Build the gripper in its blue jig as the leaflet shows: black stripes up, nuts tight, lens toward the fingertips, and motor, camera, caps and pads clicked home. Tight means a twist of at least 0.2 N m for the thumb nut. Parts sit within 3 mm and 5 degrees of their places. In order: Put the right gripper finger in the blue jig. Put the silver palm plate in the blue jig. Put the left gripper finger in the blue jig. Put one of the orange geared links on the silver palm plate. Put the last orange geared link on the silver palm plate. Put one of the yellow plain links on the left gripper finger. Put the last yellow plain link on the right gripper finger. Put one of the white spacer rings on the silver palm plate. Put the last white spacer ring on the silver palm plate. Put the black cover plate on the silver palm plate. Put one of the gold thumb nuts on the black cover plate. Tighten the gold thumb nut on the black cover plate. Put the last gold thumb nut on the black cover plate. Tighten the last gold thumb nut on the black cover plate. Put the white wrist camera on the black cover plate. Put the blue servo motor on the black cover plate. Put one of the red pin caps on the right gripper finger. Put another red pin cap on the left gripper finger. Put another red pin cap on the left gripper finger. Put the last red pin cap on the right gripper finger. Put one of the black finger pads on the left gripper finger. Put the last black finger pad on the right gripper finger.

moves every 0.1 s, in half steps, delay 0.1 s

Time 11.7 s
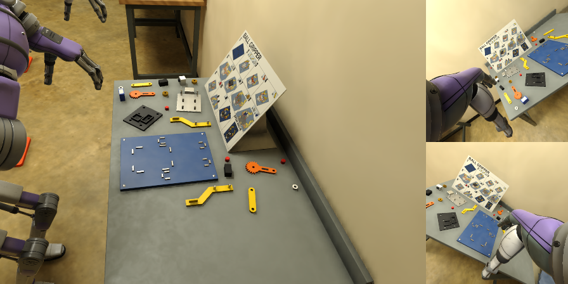C545 R422607401500600500599500516096t515488623i521606624m504606625r487607622e414591331 L400608497500600500401500484096t515512623i521394624m504394625r487393622e323608515

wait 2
R500502500 L500502500
Re501496498 Le499500502
Re501492496 Le498498503
Re502490494 Le499496504
Re502490494 Le499498504
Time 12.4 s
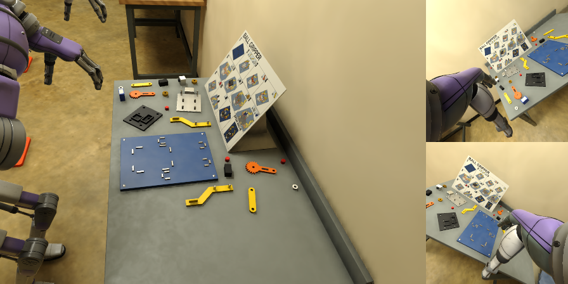C545 R422607401500600500599500516096t515488623i521606624m504606625r487607622e414590331 L399608497500600500401500484096t515512623i521394624m504394625r487393622e323608516

Re502488494 Le499498504
Re502486494 L500502500e499496504
Re501484491 Le499496504
Re501484491 Le499496504
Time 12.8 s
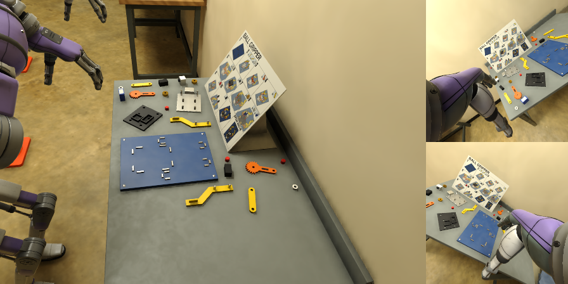C545 R422607401500600500599500516096t515488623i521606624m504606625r487607622e415586329 L399608497500600500401500484096t515512623i521394624m504394625r487393622e323607517

Re503484492 Le499498504
R500502500e501480491 Le499498504
Re499478490 Le501498503
Re498480492 Le499498502
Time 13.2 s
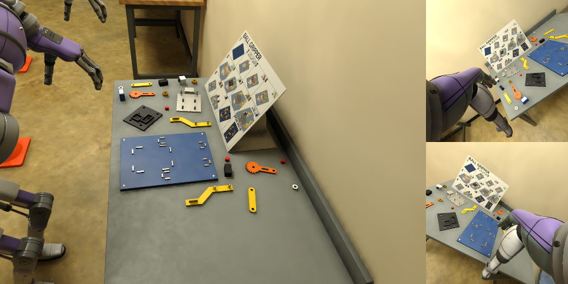C545 R422607401500600500599500516096t515488623i521606624m504606625r487607622e415582327 L400609497500600500401500484096t515512623i521394624m504394625r487393622e322607518

Re500482493 Le500498500
Re497480493 Le499500497
Re497478493 Le499498497
Re496478492 Le498498496
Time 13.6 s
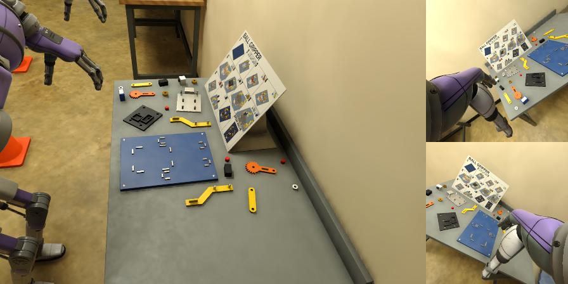C545 R422607401500600500599500516096t515488623i521606624m504606625r487607622e415577326 L400609497500600500401500484096t515512623i521394624m504394625r487393622e322607518

Re496478492 Le496496495
Re493478493 Le494496494
Re493476493 Le494494494
R500500500e492480494 Le494494494
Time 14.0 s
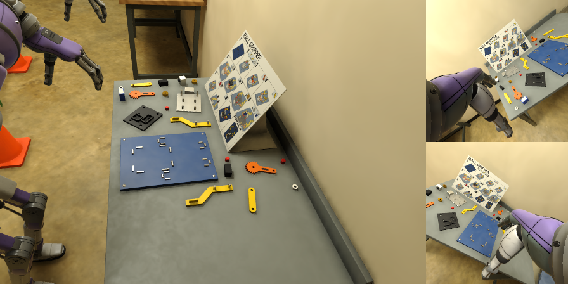C545 R422607401500600500599500516096t515488623i521606624m504606625r487607622e414573324 L400609497500600500401500484096t515512623i521394624m504394625r487393622e321606517

R500498500e492482494 L500498500e493494493
Re492482494 Le493492493
Re493486496 Le494494494
R500500500
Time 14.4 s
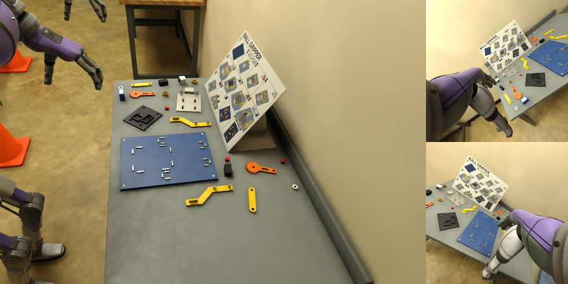C545 R422607401500600500599500516096t515488623i521606624m504606625r487607622e412569323 L400608497500600500401500484096t515512623i521394624m504394625r487393622e320605515

L500496500
hold
hold
hold
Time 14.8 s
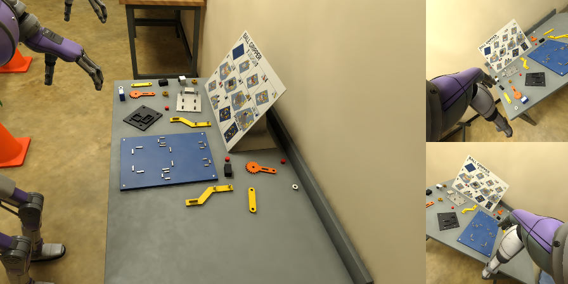C545 R422607401500600500599500516096t515488623i521606624m504606625r487607622e412569323 L400609497500600500401500484096t515512623i521394624m504394625r487393622e320604515

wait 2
L501500498
L504500493500504500500
L508500488501506498500
L511500483501508498500e510496499
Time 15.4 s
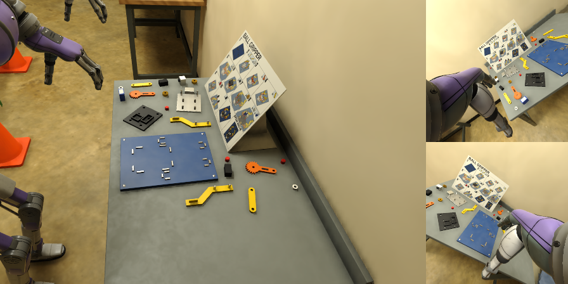C545 R422607401500600500599500516096t515488623i521606624m504606625r487607622e412568323 L400609496500600500401500485096t515512623i521394624m504394625r487393622e320604515

L515502478503510499500e514498500
R500500500 L517504475503512499500e513494502
L519506472501514498500e513492502
L518504469501516498500e513490502
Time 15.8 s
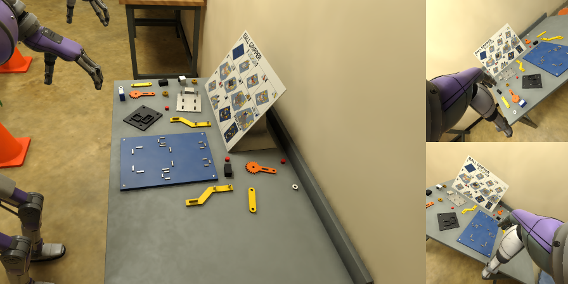C545 R422607401500600500599500516096t515488623i521606624m504606625r487607622e411568323 L404609491501600502400501494096t515512623i521394624m504394625r487393622e323602515

L518506466504516498500e516488501
L519508465504518498500e516486501
L519510465503518499500e515484503
L517510463503518499500e515480503
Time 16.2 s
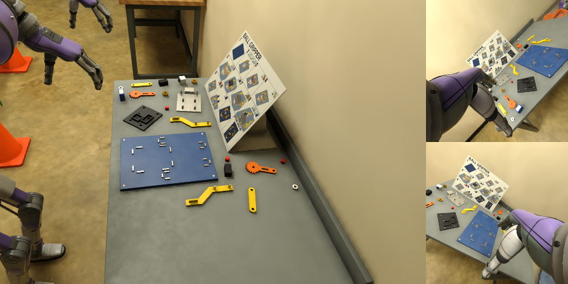C545 R422606401500600500599500516096t515488623i521606624m504606625r487607622e411568323 L408611484502600504400502507096t515512623i521394624m504394625r487393622e326598516

L513512463503518499500e513480502
L510514463503518499500e508476503
L508518467503518499500e506476502
L506518470502516501500e506476502
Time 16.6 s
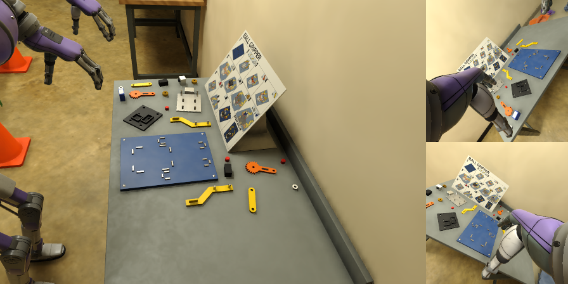C545 R422606401500600500599500516096t515488623i521606624m504606625r487607622e411568323 L410614477502600507402501519096t515512623i521394624m504394625r487393622e328595516

L504518476502514501500e501476503
L499520480502514501500e496476502
L498522482499512502500e493478503
L496522485499512502500e492480502
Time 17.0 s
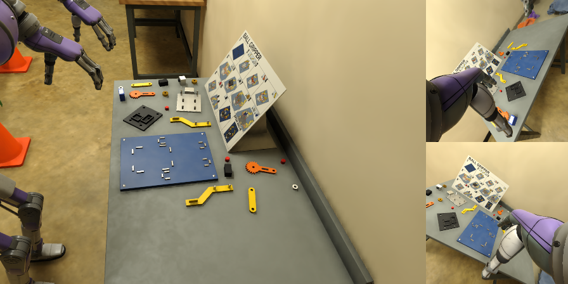C545 R422607401500600500599500516096t515488623i521606624m504606625r487607622e411568323 L411618471502600509405499531096t515512623i521394624m504394625r487393622e329590517

L495522487499510502500e492482502
L493524488497508501500e490486501
L491524492496506502500e489488502
L490520493496506502500e486490503
